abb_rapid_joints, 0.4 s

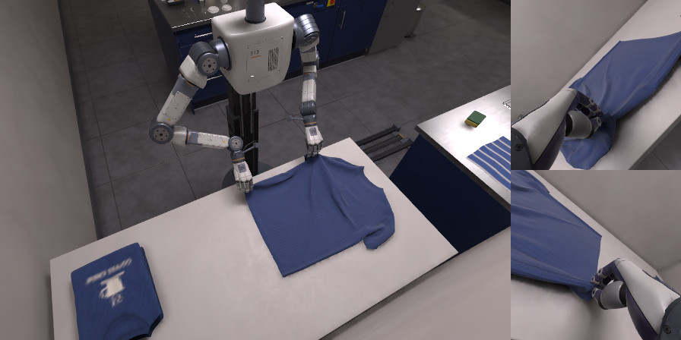R joints 3 48 -69 115 -33 -68 97, 347 -195 57, 21 -3 -98, 97 -14 21, 0, tips 15 49 121, 24 57 126, 3 56 125, -12 51 122, -28 53 109. L joints -30 31 -23 124 -12 -38 31, 332 164 98, 20 -4 -98, -94 27 -21, 0, tips 19 -49 121, 24 -60 127, 4 -53 124, -13 -50 122, -27 -52 109. Torso joints 889. Base. Camera 996 -490 1183, -52 27 -81, 46 89 0
T_ROB_R: MoveAbsJ [3.4,47.7,-69.5,114.8,-33.2,-68.0,96.9], vmax, fine, tool0;
T_ROB_R: g_MoveTo 0.0;
T_ROB_R: Set_thumb [15.1,49.1,120.6];
T_ROB_R: Set_index [23.5,57.0,125.8];
T_ROB_R: Set_middle [3.3,56.2,124.6];
T_ROB_R: Set_ring [-12.3,51.2,121.8];
T_ROB_R: Set_little [-27.6,53.2,109.1];
T_ROB_L: MoveAbsJ [-30.2,30.6,-23.3,123.7,-12.0,-38.4,30.9], vmax, fine, tool0;
T_ROB_L: g_MoveTo 0.0;
T_ROB_L: Set_thumb [18.7,-49.2,121.1];
T_ROB_L: Set_index [24.5,-59.8,126.7];
T_ROB_L: Set_middle [4.1,-52.7,124.0];
T_ROB_L: Set_ring [-12.7,-50.2,122.0];
T_ROB_L: Set_little [-27.5,-51.8,109.4];
Set_torso [889.3];
Set_base [0.0,0.0,0.0];

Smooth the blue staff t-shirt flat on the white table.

T_ROB_R: MoveAbsJ [2.7,47.7,-69.6,114.4,-34.8,-67.7,98.1], vmax, fine, tool0;
T_ROB_R: Set_thumb [19.4,73.8,105.4];
T_ROB_R: Set_index [19.8,36.1,115.7];
T_ROB_R: Set_middle [4.4,46.8,120.1];
T_ROB_R: Set_ring [-12.3,51.1,121.8];
T_ROB_L: MoveAbsJ [-28.4,39.1,-26.4,124.0,-6.4,-34.2,27.6], vmax, fine, tool0;
T_ROB_L: Set_thumb [20.2,-74.9,106.1];
T_ROB_L: Set_index [19.2,-35.1,115.7];
T_ROB_L: Set_middle [4.9,-46.9,120.4];
T_ROB_L: Set_ring [-12.6,-49.6,121.8];
T_ROB_L: Set_little [-27.4,-51.8,109.4];
Set_base [-0.1,0.0,0.0];
